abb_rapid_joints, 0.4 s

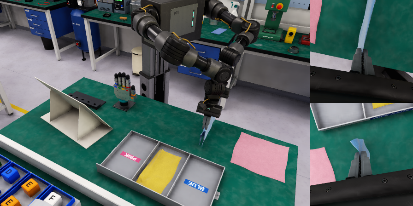R joints 90 19 -118 83 -72 -9 42, 578 -252 138, 11 -24 -97, -92 -40 -1, 2. L joints 82 -4 -106 80 -59 -9 106, 505 -88 138, 10 -24 -97, -92 -40 0, 2. Torso joints 884. Base. Camera 1089 -1014 924, -62 52 -59, 64 77 1
T_ROB_R: MoveAbsJ [89.5,19.2,-117.7,83.0,-72.0,-8.7,41.8], vmax, fine, tool0;
T_ROB_R: g_MoveTo 2.3;
T_ROB_L: MoveAbsJ [82.4,-4.4,-105.7,79.6,-59.2,-9.1,106.2], vmax, fine, tool0;
T_ROB_L: g_MoveTo 2.3;
Set_torso [884.2];
Set_base [0.0,0.0,0.0];

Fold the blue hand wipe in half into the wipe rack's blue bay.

T_ROB_R: MoveAbsJ [91.6,16.0,-117.6,79.6,-71.9,-6.1,35.1], vmax, fine, tool0;
T_ROB_R: g_MoveTo 1.9;
T_ROB_L: MoveAbsJ [84.0,-2.1,-103.4,83.8,-62.4,-10.8,113.9], vmax, fine, tool0;
T_ROB_L: g_MoveTo 2.5;
Set_torso [885.5];
